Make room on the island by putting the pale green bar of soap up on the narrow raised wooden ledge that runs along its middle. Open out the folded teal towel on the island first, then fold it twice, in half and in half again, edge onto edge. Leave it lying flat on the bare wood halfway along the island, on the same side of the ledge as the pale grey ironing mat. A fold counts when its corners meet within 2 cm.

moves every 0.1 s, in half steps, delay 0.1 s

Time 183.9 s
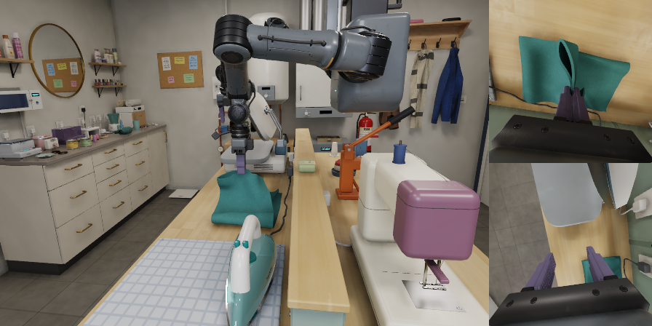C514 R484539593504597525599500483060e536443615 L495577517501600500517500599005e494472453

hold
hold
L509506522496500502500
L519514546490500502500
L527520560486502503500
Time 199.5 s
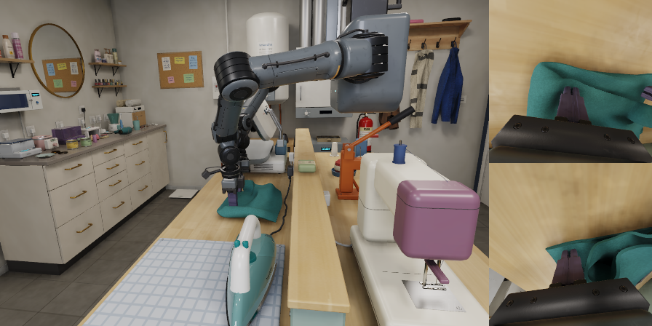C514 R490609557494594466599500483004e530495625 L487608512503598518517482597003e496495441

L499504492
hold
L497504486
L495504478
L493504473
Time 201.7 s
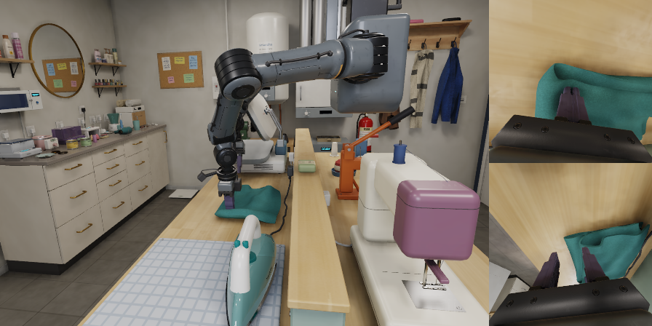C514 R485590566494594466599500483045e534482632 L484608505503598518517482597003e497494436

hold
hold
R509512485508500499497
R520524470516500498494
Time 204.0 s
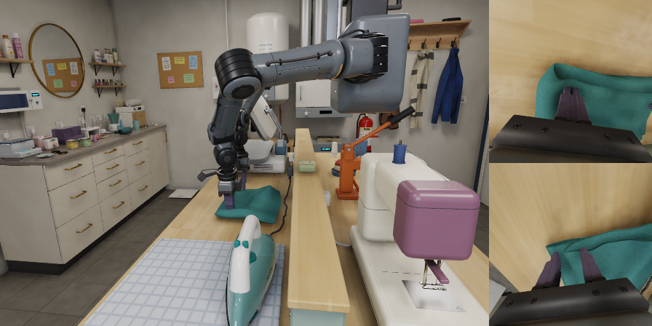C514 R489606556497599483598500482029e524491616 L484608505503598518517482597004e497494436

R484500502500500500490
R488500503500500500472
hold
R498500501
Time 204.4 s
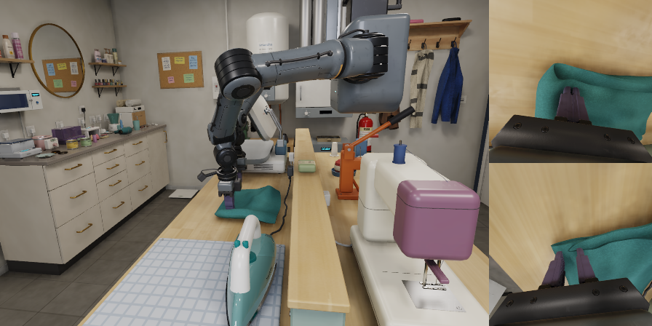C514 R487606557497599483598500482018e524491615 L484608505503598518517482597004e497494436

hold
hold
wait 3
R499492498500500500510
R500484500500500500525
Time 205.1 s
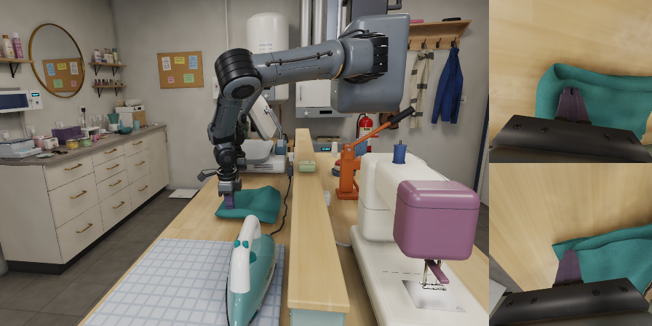C514 R487606557497599483598500482000e524491615 L484608505503598518517482597004e497494436

R500480500500500494500
R502480499498498484532
R502486499495496476500
R503490501494496470513
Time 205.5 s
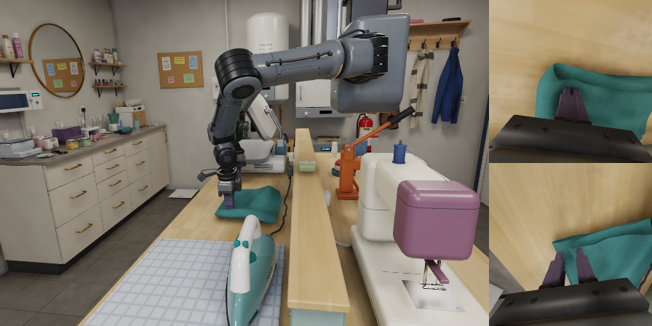C514 R487602557503598482598494483032e523489615 L484608505503598518517482597004e497494436

R504492500495498467500
R504492498494498470505
R503494501496498476500
R500496500497498482500
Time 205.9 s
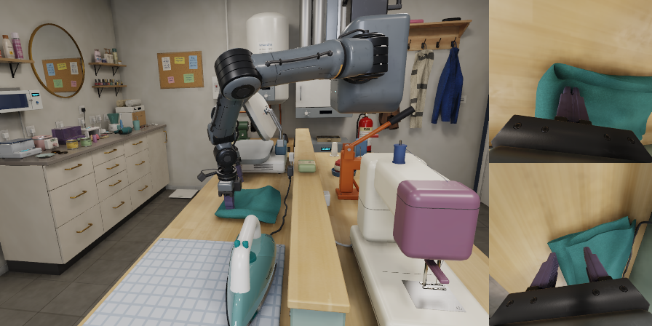C514 R488600557528593478594469486050e520491606 L484608505503598518517482597004e497494436

R501498497498498490500
R502500499
hold
hold
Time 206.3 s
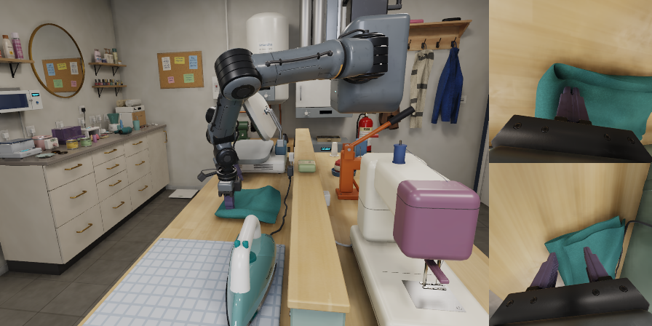C514 R488600557534591477592463488050e519491603 L484608505503598518517482597004e497494436

R503506501504500505497
R504512500508500510495
R508516499510500513500
R508518499511500515500
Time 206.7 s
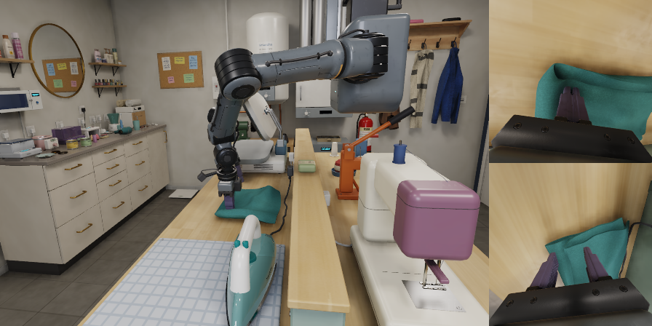C514 R488601557529594481594468486050e519491604 L484608505503598518517482597004e497494436

R508520499508500510500
R506522498
R504522498
R502518499501500502500
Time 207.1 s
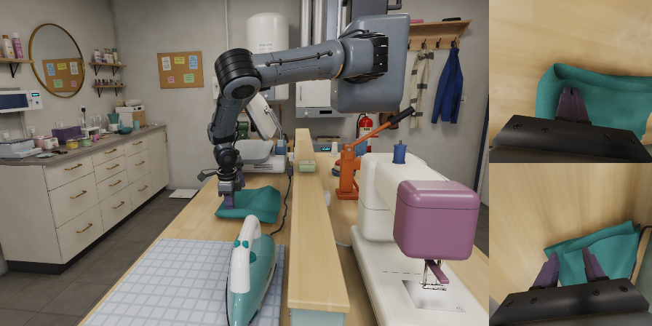C514 R490606557524596485595474485045e519493605 L484608505503598518517482597004e497494436

R502510499
hold
hold
hold
R498486501500504500497 L500486496
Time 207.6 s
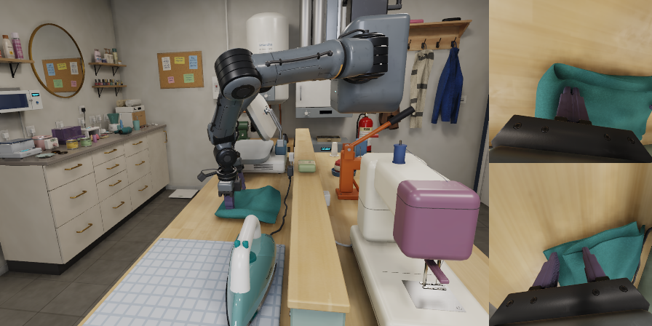C514 R490608557523596486596475485045e520494605 L484608505503598518517482597004e497494436

R494476500503508501508e500480504 L500466496
R489484500506514504500e498484501 L503446501502500499500
R491496499511522506500 L506432508506500500500
R494504500512526508500 L511430517508500499500
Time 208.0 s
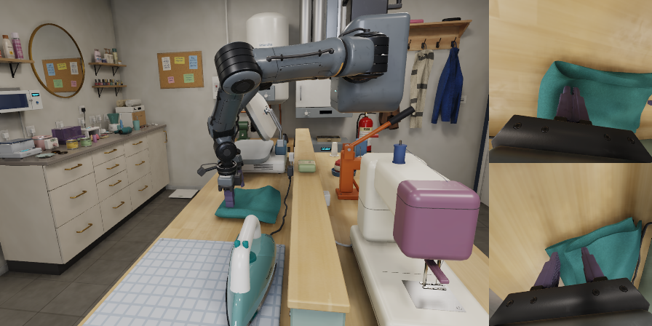C514 R489604557521597486595476478042e520491605 L484601505503598518517482597004e497489434

R493504503512526508500 L515434522507500497500
R493504505511524506500 L513446521507500497500e504468488
R492506501509520505500 L508464514
R496512500506510504500 L504482505502500499500
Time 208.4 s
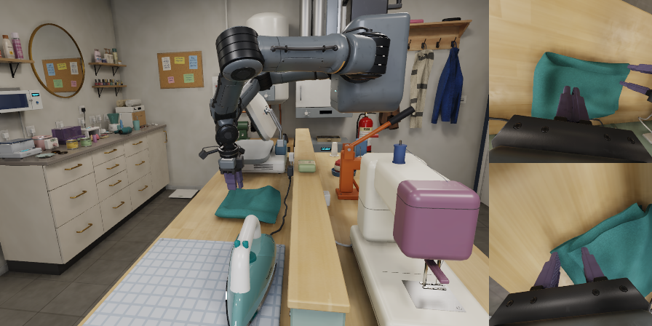C514 R487605557513599493589485457043e520493606 L487586509504597524517475595004e498481429

R498516501503504503500
R502518499 L500500500
R500516500
R500508500
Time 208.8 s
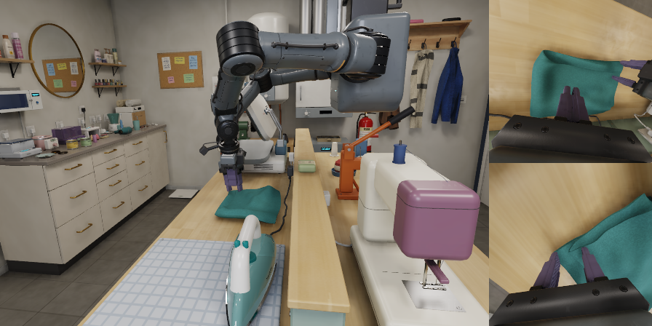C514 R487609557511599494587487453043e520495604 L487585510504597525517475595004e498481429

hold
hold
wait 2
R500504500496500495500
R500504500494500492500
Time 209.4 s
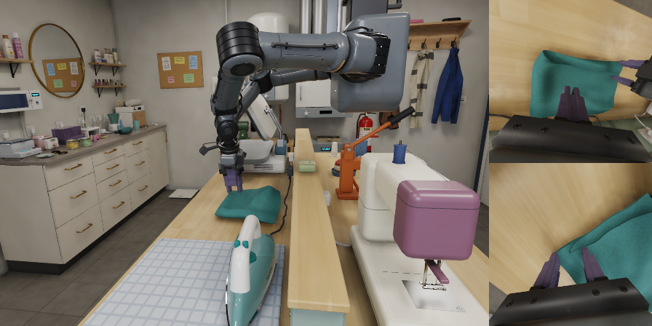C514 R487609557511599494587487453043e520495604 L487585510504597525517475595004e498481429

R502504499496500491497
R502504499497498493509
hold
R502504499499500498500
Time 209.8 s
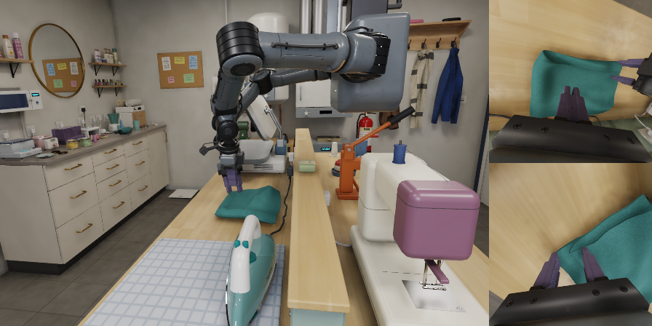C514 R487609557518598491587480454043e519496603 L487585510504597525517475595004e498481429

hold
hold
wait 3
R500504500499500498496
R500504500497500497492
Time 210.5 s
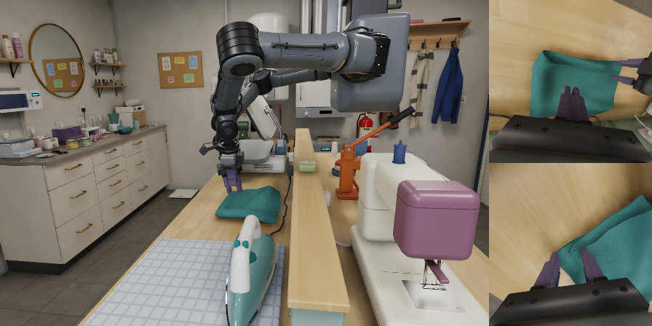C514 R487609557518598490587479454042e519497603 L487585510504597525517475595004e498481429

R500504500496500495500
R499504503498500494492
R497502503498500496500
R495502504498500496497
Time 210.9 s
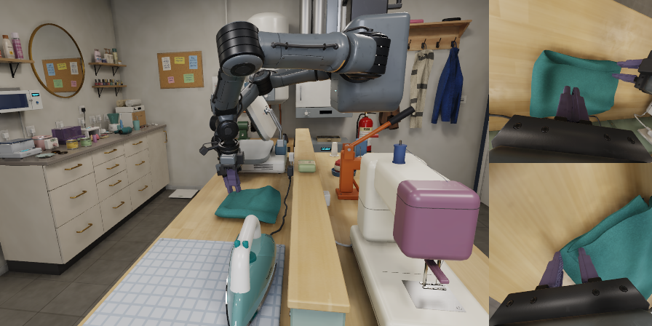C514 R486610557522597488586475455031e519497602 L487585510504597525517475595004e498481429

R495504504498500496500
R496502502498500496500
R497502503498500496500
R497504503498500496500
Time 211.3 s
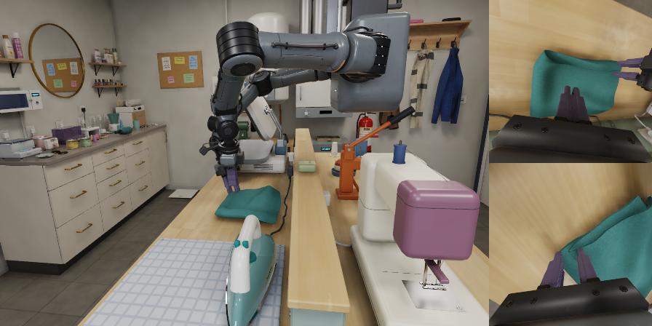C514 R486609558525596487585472455028e519498601 L487585510504597525517475595004e498481429

hold
hold
hold
R499504503502500506500
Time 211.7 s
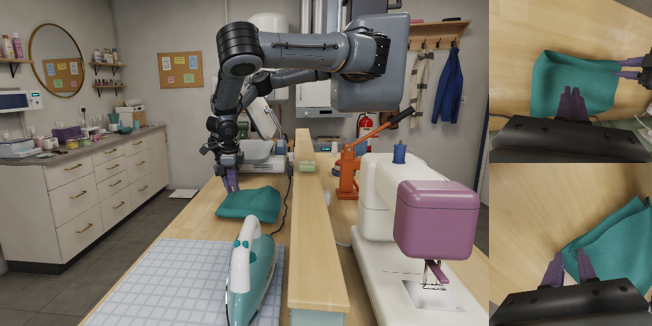C514 R485610558526595486584470456028e519498600 L487585510504597525517475595004e498481429

R499504503505500511496
hold
R500504500502500504492
R498504501500500500500
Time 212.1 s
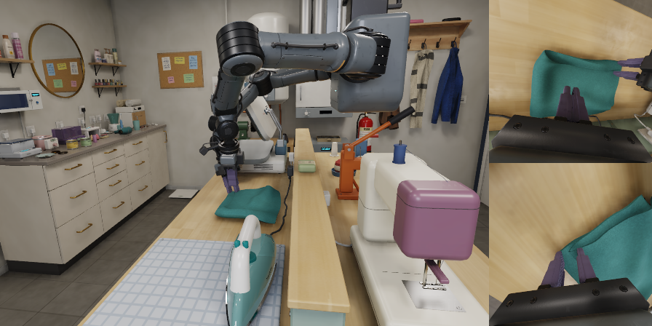C514 R485610558522597488586475455021e519498602 L487585510504597525517475595004e498481429

R496502502498500496495
R495504504498500494500
R495504504498500494496
R495504504498500494500
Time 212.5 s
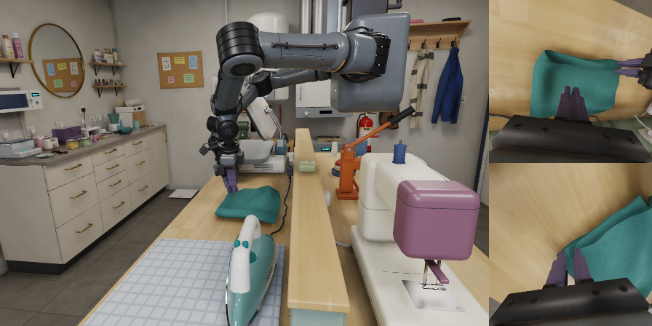C514 R485610558525596486585472455014e519498600 L487585510504597525517475595004e498481429

R495504504497500493500
R495504504496500491500
R497504503497500493500
hold
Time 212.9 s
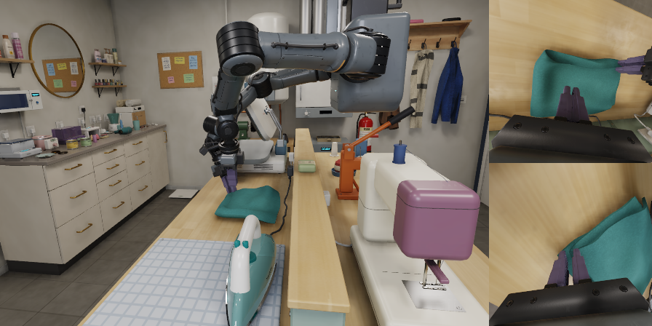C514 R484610559531594484583465456013e518500597 L487585510504597525517475595004e498481429

R499504503500500500500
hold
hold
R496480502500500500506
R494458502499498503510
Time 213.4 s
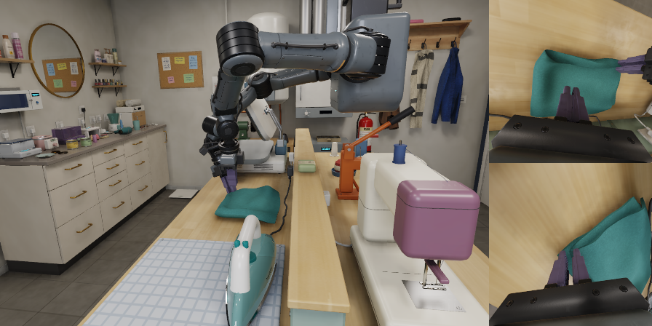C514 R484609559532593483583464457013e518499596 L487585510504597525517475595004e498481429

R502458504497488508500
R513470505493476514514e506460545
R521480504491472515500e511464547
R521484504490472517505e512470549
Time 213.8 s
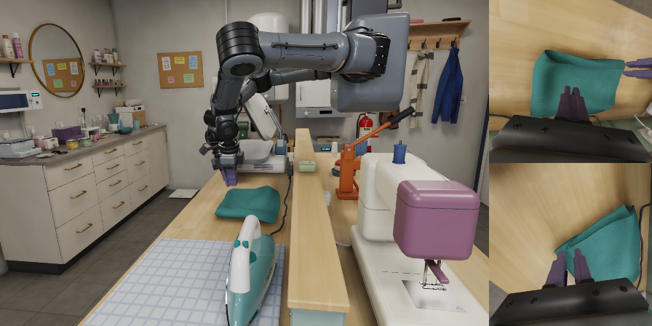C514 R484602559528595483588468466025e519493603 L487585510504597525517475595004e498481429

R523488504490470517500
R521486504490470517504
R523486504490470517500
R523486504492470516504
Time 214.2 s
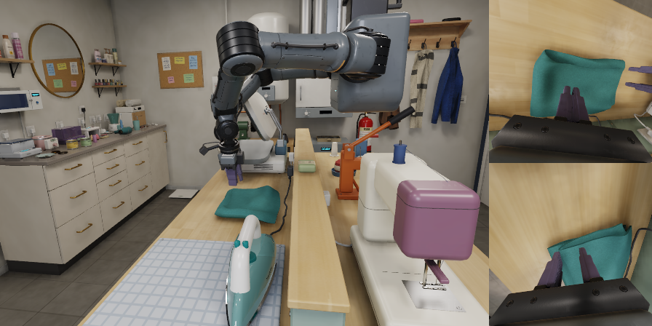C514 R489599560519596482597479489034e522487613 L487585510504597525517475595004e498481429

R523488504491472515500
R520488502489472515503
R521488504490470517500
R523488504492470516500
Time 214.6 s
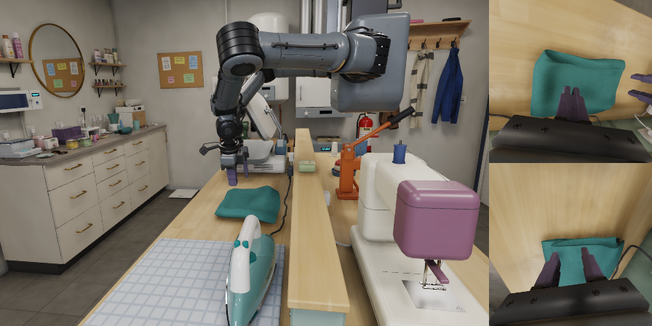C514 R494596561511597478599491512041e526483621 L487585510504597525517475595004e498481429

R522490502492470516500
R520494501492470516504e523504534
R520496502493470516500e523506534
R522498500493470516500e520504527
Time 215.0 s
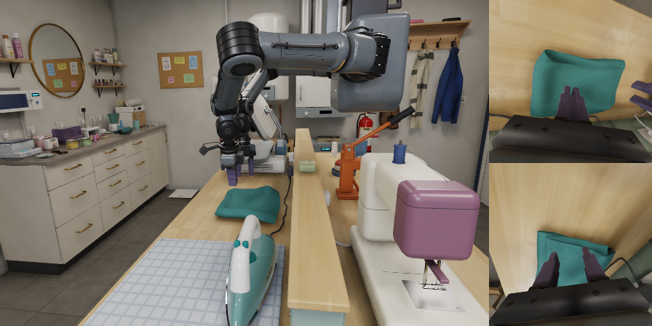C514 R499593561504596474594506535045e531481628 L487585510504597525517475595004e498481429

R519502499493468516500e520510527
R519504499495468515500e519516525 L500500500
R521504498495468515500e518516523
R519502499495470515503e517512521
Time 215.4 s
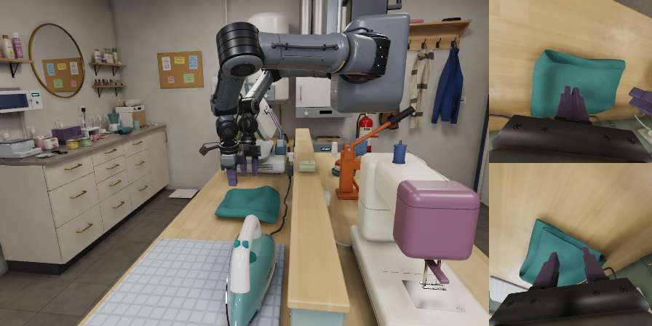C514 R503594561499595470581518556045e536484634 L488585510504597525517475595004e498481429

R517504499495470515500e519514520
R519504499495468515500e522516523
R521504498495468515500
R521504498495468515500e521514520
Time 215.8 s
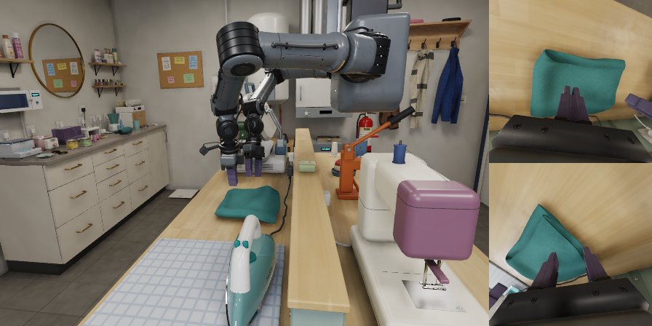C514 R507594561496594466563529572048e540487639 L488585510504597525517475595004e498481429

R518502497493470516500
R518504497493470516500
R521506498495468515500e519514516
R521504498495470515503e525518520
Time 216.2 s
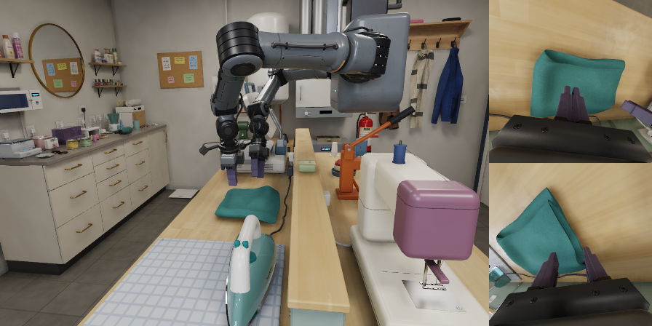C514 R512595560493592461540538584048e545489643 L488585510504597525517475595004e498481429

R516502498495474513500e521516515
R513502499496478510500
R508502499499486507500
hold
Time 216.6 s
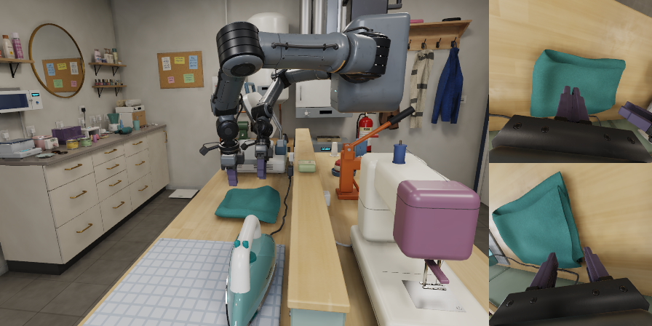C514 R516596560493590457518544588051e549492646 L488585510504597525517475595004e498481429

R500500500
hold
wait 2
R496518500499500498496
R493536499499500498495
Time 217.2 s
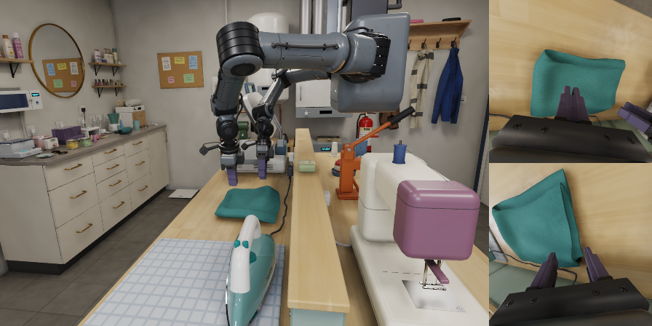C514 R516596560492590457515544589051e549492646 L488585510504597525517475595004e498481429

R494540496
R495536493
R497532493
R499526492
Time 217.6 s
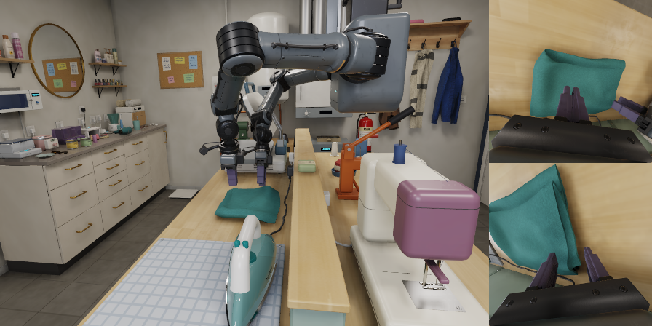C514 R515604559493590456515544588051e547497643 L488585510504597525517475595004e498481429

R497514488
R498504484
R497500482
R497498482
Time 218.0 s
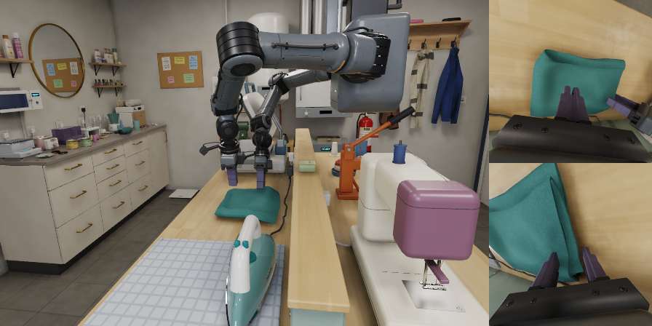C514 R514607556493590456515544588046e544500640 L488585510504597525517475595004e498481429

R497498482
R497496482
R497496482
R498496486
